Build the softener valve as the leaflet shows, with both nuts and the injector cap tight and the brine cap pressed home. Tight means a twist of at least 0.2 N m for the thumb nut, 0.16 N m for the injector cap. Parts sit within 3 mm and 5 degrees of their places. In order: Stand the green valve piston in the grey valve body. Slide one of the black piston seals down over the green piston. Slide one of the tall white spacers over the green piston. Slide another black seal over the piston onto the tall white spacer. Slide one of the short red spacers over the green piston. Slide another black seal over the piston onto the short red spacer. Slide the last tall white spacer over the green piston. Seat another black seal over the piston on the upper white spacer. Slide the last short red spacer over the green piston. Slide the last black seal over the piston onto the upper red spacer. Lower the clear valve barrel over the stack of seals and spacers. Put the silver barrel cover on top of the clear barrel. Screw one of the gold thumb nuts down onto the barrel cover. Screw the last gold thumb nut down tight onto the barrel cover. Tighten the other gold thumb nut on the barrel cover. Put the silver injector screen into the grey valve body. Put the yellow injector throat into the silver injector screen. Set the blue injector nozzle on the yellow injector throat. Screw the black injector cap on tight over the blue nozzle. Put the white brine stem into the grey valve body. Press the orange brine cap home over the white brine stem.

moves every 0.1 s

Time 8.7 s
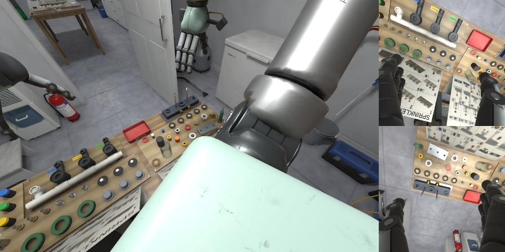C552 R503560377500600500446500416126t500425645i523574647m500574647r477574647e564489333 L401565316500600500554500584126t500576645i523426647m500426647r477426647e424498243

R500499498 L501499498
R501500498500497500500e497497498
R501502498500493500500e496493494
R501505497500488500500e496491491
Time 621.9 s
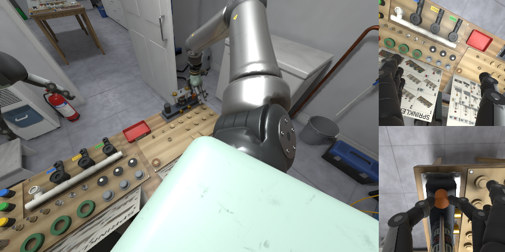C552 R505641426500600500566500425018t500481644i523579645m500516646r477580644e535524368 L401565316500600500554500584126t500576645i523426647m500426647r477426647e424498243

hold
R500500499
R500500499
hold
hold
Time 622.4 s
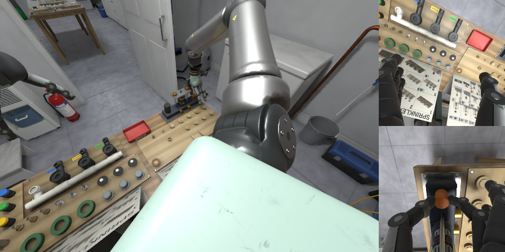C552 R505641427500600500566500425018t500481644i523578645m500516646r477579645e534525368 L401565316500600500554500584126t500576645i523426647m500426647r477426647e424498243

hold
R501500499t500524488m500465480r500499500
Rt500526488m500463479
R501500498m500462478
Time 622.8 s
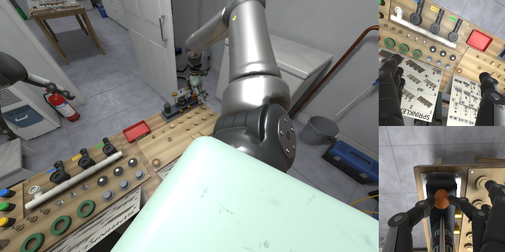C552 R505641427500600500566500425017t500481644i523578645m500516646r477578645e534525368 L401565316500600500554500584126t500576645i523426647m500426647r477426647e424498243

R501501498
R501502498
hold
R501502498
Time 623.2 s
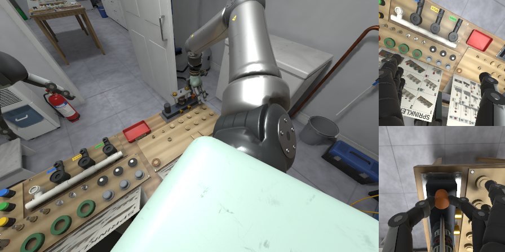C552 R505641427500600500566500425017t500481644i523578645m500516646r477578645e534525368 L401565316500600500554500584126t500576645i523426647m500426647r477426647e424498243

R501503498
hold
R501503497
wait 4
R501504498
hold
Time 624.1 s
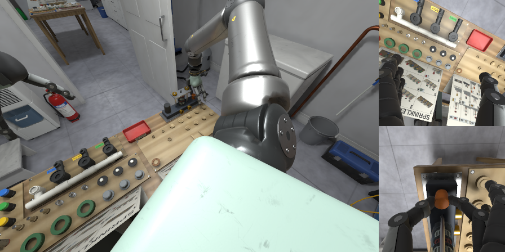C552 R505641427500600500566500425017t500481644i523578645m500516646r477578645e534525369 L401565316500600500554500584126t500576645i523426647m500426647r477426647e424498244

R501505498
hold
R501506498
hold
R502507498
hold
hold
R501508498
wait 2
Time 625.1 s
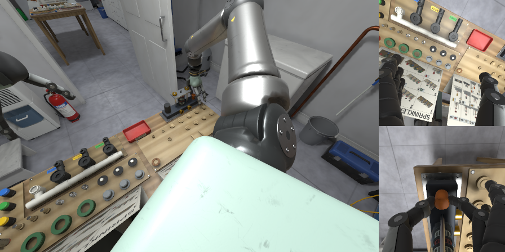C552 R505642428500600500566500425017t500482644i523578645m500516646r477578645e534526369 L401565316500600500554500584126t500576645i523426647m500426647r477426647e425498245

hold
R502507498
R502506498
R502504498
R502503498
R501502499
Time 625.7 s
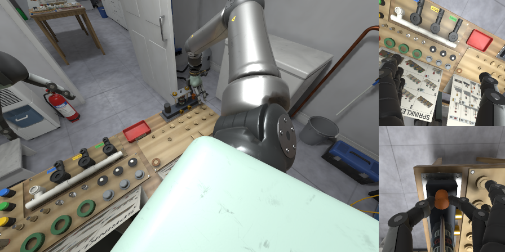C552 R505641427500600500566500425017t500481644i523578645m500516646r477578645e534525369 L401565316500600500554500584126t500576645i523426647m500426647r477426647e425498244

R501500498
R501500498
R501500498
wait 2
Rt500523489m500465481r500499500
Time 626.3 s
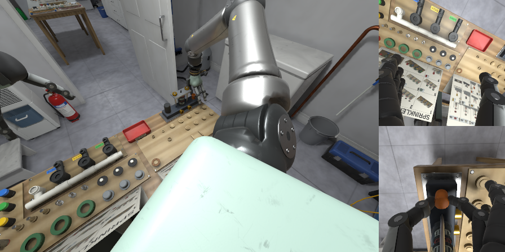C552 R505641427500600500566500425018t500481644i523577645m500516646r477577645e534525368 L401565316500600500554500584126t500576645i523426647m500426647r477426647e425498243

Rt500517493i500499501m500473487r500499501
Rt500513496m500480492
R501499498t500510497m500484494
Rt500508498m500487496
R501498498t500507498m500489497
Rt500506498i500501499m500491497
R501498499t500506498i500502499m500492497r500502499
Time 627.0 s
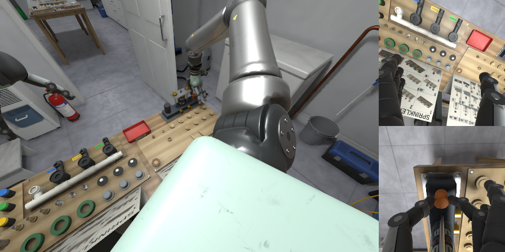C552 R505641426500600500566500425019t500480645i523577646m500517646r477577646e535524368 L401565316500600500554500584126t500576645i523426647m500426647r477426647e425498243

R501497499t500505499i500504498m500493498r500504498
R501496498i500506497m500494498r500506497
Ri500506497r500506497
Rt500505498i500506497r500506497
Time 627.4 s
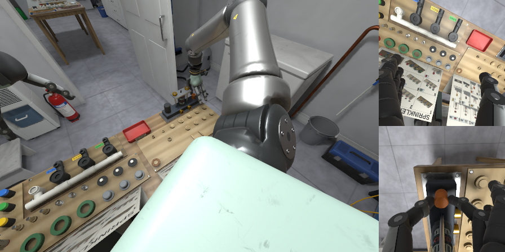C552 R505640426500600500566500425020t500479645i523582643m500517647r477582643e535524367 L401565316500600500554500584126t500576645i523426647m500426647r477426647e425498243

R501496499i500505497m500495498r500505497
Ri500504497r500505497
Ri500504498
R500497498r500503498
Rt500504499i500503499
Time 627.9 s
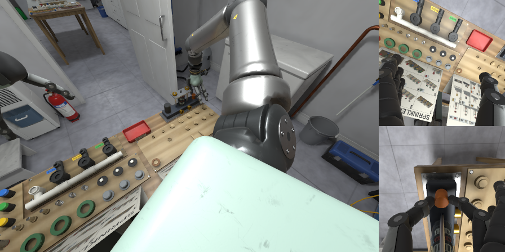C552 R505640426500600500566500425020t500479645i523588640m500517647r477588640e535524367 L401565315500600500554500584126t500576645i523426647m500426647r477426647e425497243

Rt500503499i500501500m500496499
Rt500501500i500499500m500499500r500499500
Rt500499500m500501500r500499501
Ri500499500
Rt500499500m500501500
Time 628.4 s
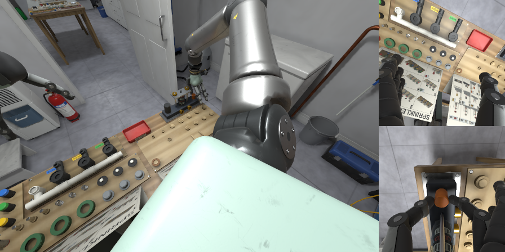C552 R505640426500600500566500425023t500478645i523588640m500519647r477588640e535524368 L401565316500600500554500584126t500576645i523426647m500426647r477426647e424498243

Rt500499500
Rt500497500m500503500
Rt500494500i500504497m500507500r500504497
Rt500491500i500509494m500510500r500509493
Rt500489499i500510493m500512499r500511492
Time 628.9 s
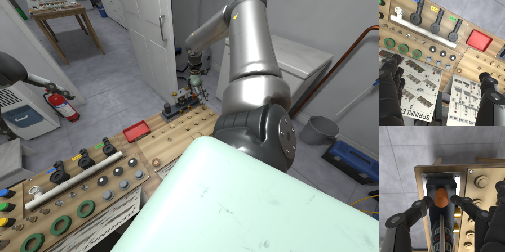C552 R505640426500600500566500425033t500473646i523592637m500524647r477591638e535524368 L401565316500600500554500584126t500576645i523426647m500426647r477426647e424498243

Rt500488499i500509494m500512499r500510493
Rt500490500i500506495m500510500
Rm500507500r500504497
Ri500502498
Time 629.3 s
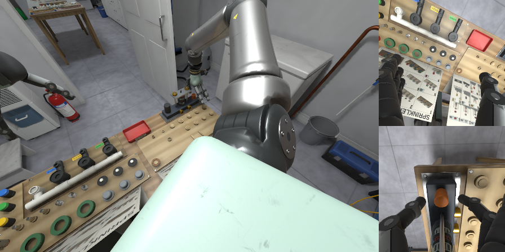C552 R505640426500600500566500425055t500463645i523600631m500535647r477601631e535524368 L401565316500600500554500584126t500576645i523426647m500426647r477426647e424498243

Rt500498500
Ri500501499r500501499
R501497498
R501492498
R501485499
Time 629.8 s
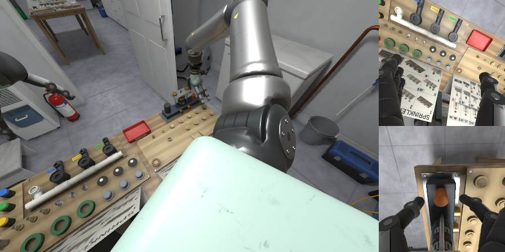C552 R505639426500600500566500425060t500460645i523602629m500538647r477601630e535523367 L401565316500600500554500584126t500576645i523426647m500426647r477426647e424498243

R505481502
R509480505
R515486509
R520494512
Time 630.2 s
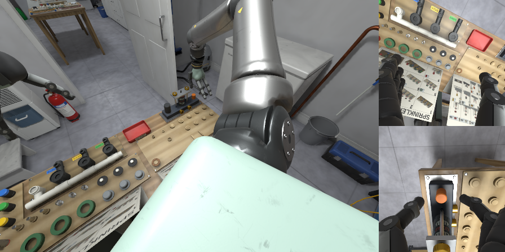C552 R509632429500600500566500425060t500460645i523602629m500538647r477601630e537520366 L401565316500600500554500584126t500576645i523426647m500426647r477426647e424498243

R522498514
R522498515
R522498515
R522498514
